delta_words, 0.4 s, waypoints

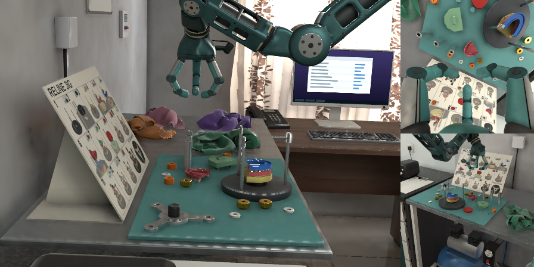R -6 189 1197, 0 100 0, -3 0 -100, 36, tips 0 -27 136, 22 13 136, -22 13 136. Base. Camera 400, 1 23 97, 100 -3 0

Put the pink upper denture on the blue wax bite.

R left 9 down 155 away 4 cw 15 close 1t500500500i499500500m501499500 B500500500
